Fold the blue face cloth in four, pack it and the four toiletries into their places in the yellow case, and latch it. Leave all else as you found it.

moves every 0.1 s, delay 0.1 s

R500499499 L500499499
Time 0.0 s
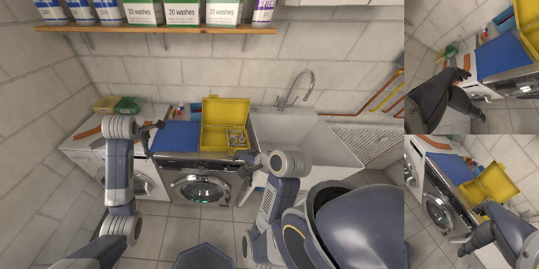C545 R538623319500600500472500596096t515488623i521606624m504606625r487607622l472604602e541638258 L438614345500600500529500404096t515512623i521394624m504394625r487393622l472396602e438622270 E483544

B503500499
R500500499 B510499496
B521498493
B531496489
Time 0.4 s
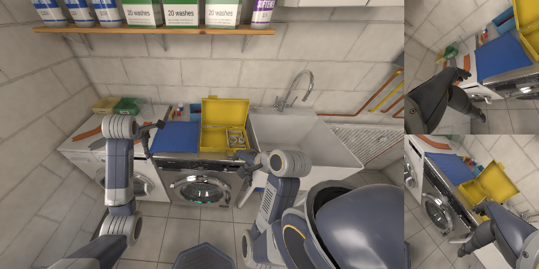C545 R538623320500600500472500596096t515488623i521606624m504606625r487607622l472604602e541638261 L438614346500600500529500404096t515512623i521394624m504394625r487393622l472396602e438622272 E483544

B540495486
B546495484
B551495483
B553494482
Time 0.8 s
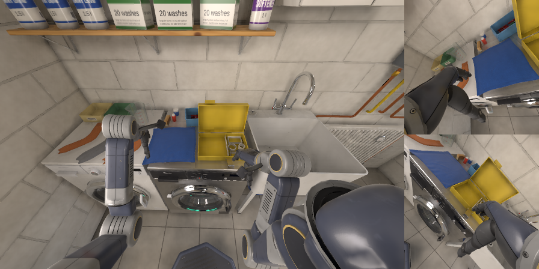C545 R538623319500600500472500596096t515488623i521606624m504606625r487607622l472604602e541638256 L438614345500600500529500404096t515512623i521394624m504394625r487393622l472396602e439622267 E483544

B554493481
B552493481
B549494483
B543495485
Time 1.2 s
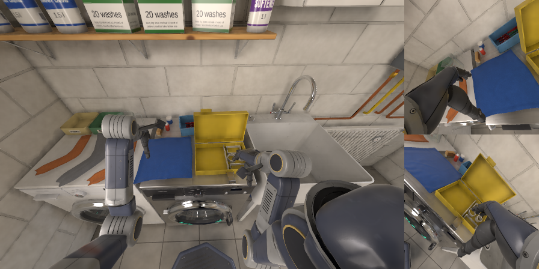C545 R538623319500600500472500596096t515488623i521606624m504606625r487607622l472604602e541638256 L438614345500600500529500404096t515512623i521394624m504394625r487393622l472396602e439622267 E483544

B536496487
B527498490
B517499494
hold
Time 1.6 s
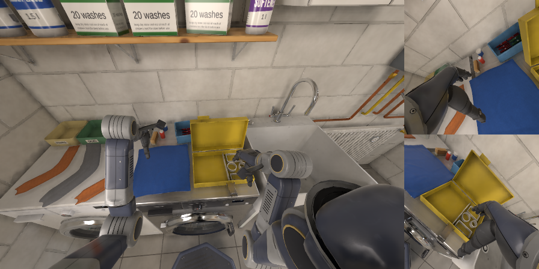C546 R538623318500600500472500596096t515488623i521606624m504606625r487607622l472604602e541638256 L438614344500600499529499404096t515512623i521394624m504394625r487393622l472396602e439622268 E483544

hold
hold
hold
hold
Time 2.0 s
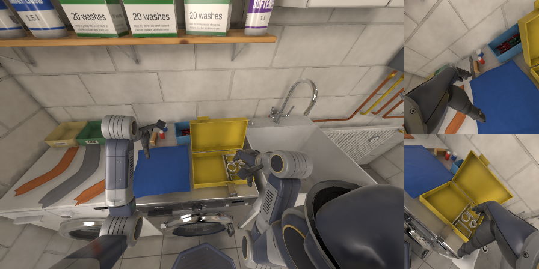C545 R538623319500600500472500596096t515488623i521606624m504606625r487607622l472604602e541638259 L438614345500600500528500404096t515512623i521394624m504394625r487393622l472396602e438622271 E483544

hold
hold
hold
hold
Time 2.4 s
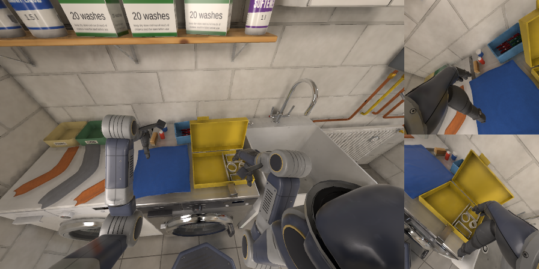C545 R538623319500600500472500596096t515488623i521606624m504606625r487607622l472604602e541638258 L438614345500600500529500404096t515512623i521394624m504394625r487393622l472396602e439622270 E483544

hold
hold
R500505500e500505501 L500505500e500505500
R500513499e500513501 L500513499e500513500
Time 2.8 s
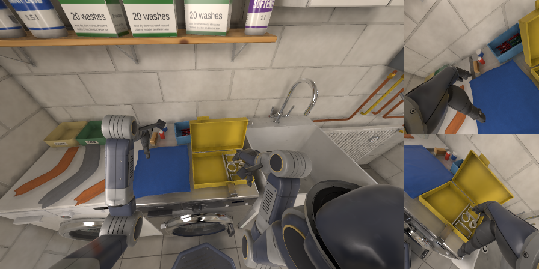C545 R538623319500600500472500596096t515488623i521606624m504606625r487607622l472604602e541638258 L438614345500600500529500404096t515512623i521394624m504394625r487393622l472396602e438621270 E483544

R500520498e500520498 L500520498e500520500
R500523499e501521495 L500523499e500522499
R500524499e501521494 L500523499e500522498
R500520499e500521501 L500520499e500520500
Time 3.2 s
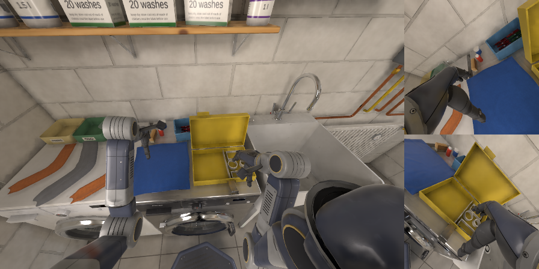C545 R538625319500600500472500596096t515488623i521606624m504606625r487607622l472604602e541638256 L438615345500600500529500404096t515512623i521394624m504394625r487393622l472396602e439622269 E483544

R499512499e498518511 L500512499e500516504
L500504499
R500500499
hold
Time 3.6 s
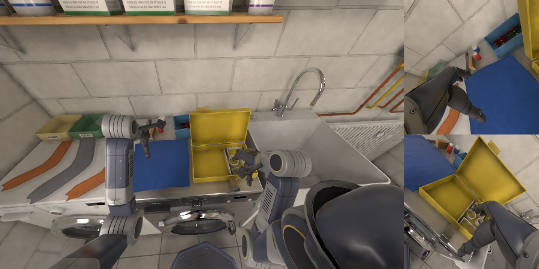C545 R538623319500600500472500596096t515488623i521606624m504606625r487607622l472604602e541638259 L438614345500600500529500404096t515512623i521394624m504394625r487393622l472396602e439621270 E483544

hold
hold
E504503
E518515
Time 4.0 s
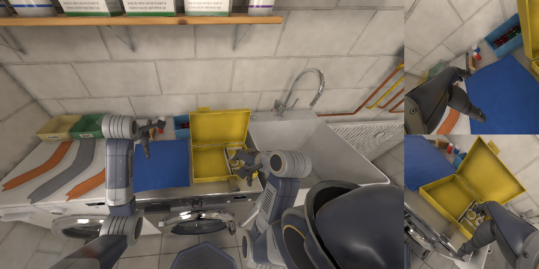C546 R538623319500600500472500596096t515488623i521606624m504606625r487607622l472604602e541638258 L438614345500600500528500404096t515512623i521394624m504394625r487393622l472396602e439621271 E483545

E532528
E536531
hold
hold
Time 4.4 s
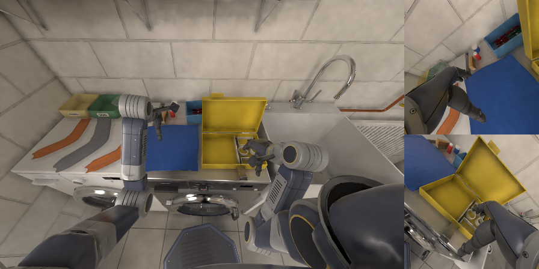C551 R548621315500600500483500599096t515488623i521606624m504606625r487607622l472604602e544636254 L453612352500600500517500401096t515512623i521394624m504394625r487393622l472396602e444619278 E490550

hold
hold
hold
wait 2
R487502503t500506501i500494501m500493500r500493500l500495503 L494505500500502500500t500494501i500506501m500507500r500507500l500505503
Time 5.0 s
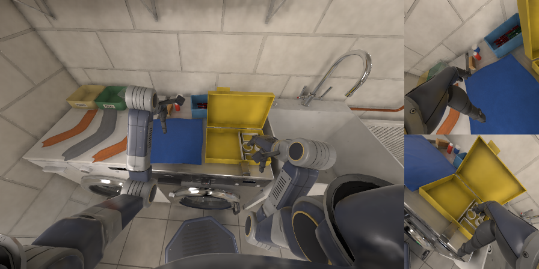C553 R551620313500600500486500599096t515488623i521606624m504606625r487607622l472604602e545635253 L456611354500600500514500401096t515512623i521394624m504394625r487393622l472396602e446619280 E491552

R473504507t500511501i500488501m500488500r500488500l500491505 L489511501500504500500t500489501i500512501m500512500r500512500l500509505
R461506509500501500500t500512501i500487501m500488500r500488500l501491504 L485515501500504500500t500488501i500513501m500512500r500512500l500509504
R453506511t500513500i500488500m500488500r500488500l501490504 L484517501500505500500t500487500i500512500m500512500r500512500l501510504
R450507513t500512500i500489500m500488500r500488500l500492503 L482519502501506500500t500488500i500511500m500512500r500512500l501508503
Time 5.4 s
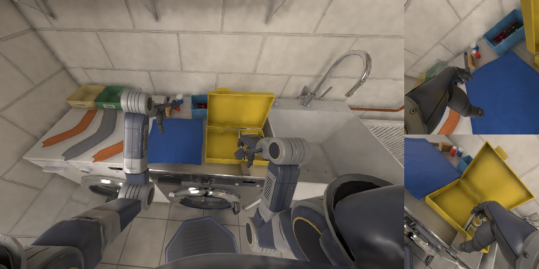C553 R538623317500600499487501599079t515500624i521593626m504594625r488594622l472595607e545635251 L451616354500600499509499400079t515500624i521407626m504406625r488405622l472405607e444621277 E491552

R450507513501501500500t500512500i500489500m500488500r500488500l500489502 L481521503501507500500t500488500i500511500m500512500r500512500l500511502
R451507513t500504500i500499500m500499500r500494500l500494501 L481522503500507500500t500496500i500501500m500501500r500506500l500506501
R450507514t501514499i500494500m500497500r500495500l500494500 L481522503500507500500t501486499i500506500m500503500r500505500l500506500
R450508514500501501500t500499500i500499500m500499500 L481522502500508500500t500501500i500501500m500501500
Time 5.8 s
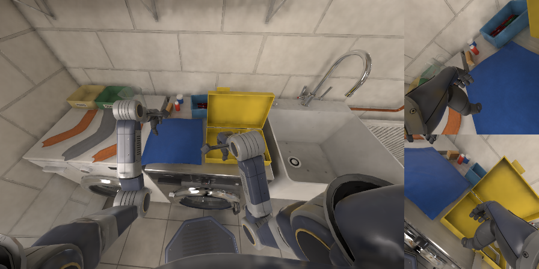C553 R516626324500600500488500599058t515511624i521583626m504584625r488582622l473584609e544635255 L443626356500600500498500400058t515489624i521417626m504416625r488417622l472416609e440624272 E491552

R451508515t500511499i500492499m500494499 L482522502500508500500t500489499i500508499m500506499
R455510521t499498500i500499500m500497500 L485519502501506500500t499502500i500501500m500503500
R460512528501501500500t500508500i500496500 L489515501501504500500t500492500i500504500
R472515536t500496500i500502500m500499500 L491513500500503500500t500504500i500498500m500501500
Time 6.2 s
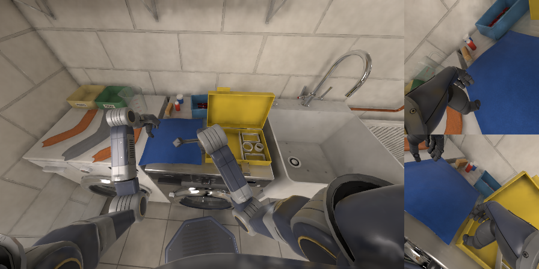C553 R496630332500600499489501599046t515518624i521578625m504580625r488580622l472582609e538633264 L436635358500600500488500401046t515482624i521422625m504420625r488420622l473418609e438626269 E491552

R483516542501501501500i500501500m500499500 L492512501500503500500i500499500m500501500
R493517541t500495500 L494512501
R499516536500501501500 L495512500t500502500
R501516527 L496511499
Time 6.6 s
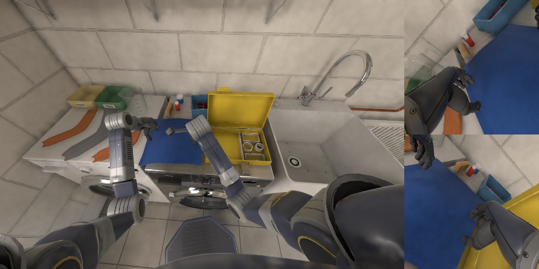C553 R489638350500600499491501600049t515515624i521579625m504579625r488580622l472582609e533630272 L433641358500600500485500401049t515485624i521421625m504421625r488420622l473418609e437627267 E491552

R501516518 L498510499
R502517508 L500510499
R502517502 L500509499
R502511499 L501506499
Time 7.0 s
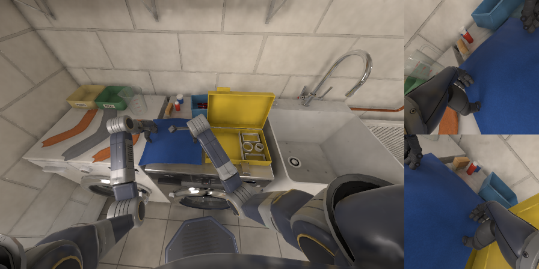C553 R488645356500600499491501600049t515515624i521579625m504579625r488580622l472582609e533629275 L432646358500600500485500401050t515485624i521421625m504421625r488420622l473418609e437628265 E491552

R501503499
hold
hold
Rt500505500i500495500m500495500r500495500l500496500 Lt500495500i500505500m500505500r500505500l500504500
L500500499
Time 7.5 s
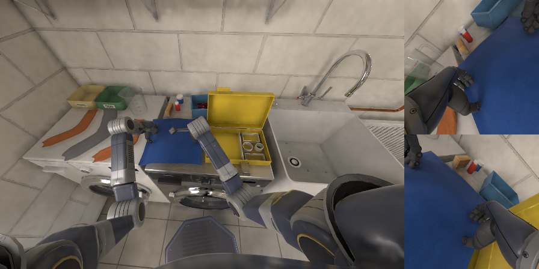C553 R488647357500600500491500600049t515515624i521579625m504579625r488580622l472582609e533629274 L432646358500600500485500401050t515485624i521421625m504421625r488420622l473418609e437628264 E491552

Rt500505500i500495500r500495500l500496500 Li500505500m500505500r500505500l500504500
Rt500504500i500495500m500496500r500495500l500496500 Lt500496500i500505500m500505500r500505500l500504500
Rt500504500i500495500m500496500r500495500l500496500 Li500505500m500505500r500505500l500504500
Rt500504500i500495500m500496500r500495500l500496500 Lt500497500i500505500m500505500r500505500l500504500
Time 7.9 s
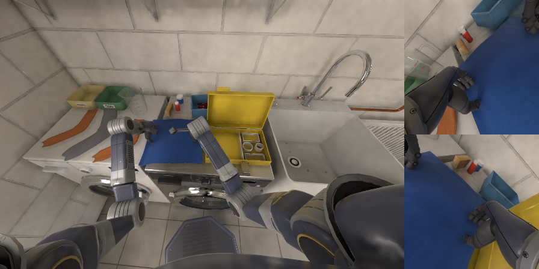C553 R488646357500600500491500600038t515519624i521573625m504573625r488573622l472576609e533629274 L432646358500600500485500401038t515480624i521426625m504428625r488427622l472424609e437628264 E491552

Rt500504500i500495500m500496500r500495500l500495500 Lt500496500i500505500m500505500r500505500l500504500
Rt500504500i500495500m500496500r500495500l500495500 Li500505500m500505500r500505500l500505500
Rt500504500i500494500m500496501r500495500l500495500 Lt500496500i500506500m500505500r500505500l500505500
Rt500504500i500494500m500496501r500495500l500495500 Lt500496500i500506500m500505500r500505500l500505500
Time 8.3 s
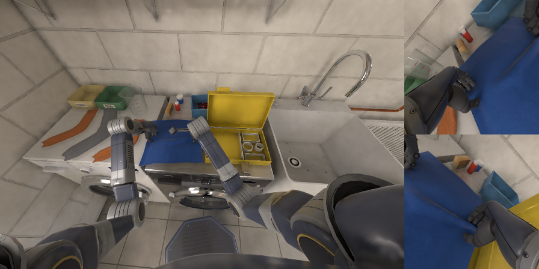C553 R488646357499600500491500600029t515523624i521567626m504568625r488567622l472570609e533629274 L432646358500600500485500401028t515476624i521432626m504434625r488433622l472430609e437628264 E491552

Rt500505500i500494500m500496500r500495500l500494500 Lt500496500i500506500m500505500r500505500l500505500
Rt500505500i500494500m500495500r500495500l501494500 Lt500496500i500506500m500505500r500505500l500506500
Rt500505500i500494500m500495500r500495500l501494500 Lt500496500i500506500m500505500r500505500l500506500
Rt500505500i500494500m500495500r500495500l500494500 Lt500496500i500507500m500505500r500505500l500506500
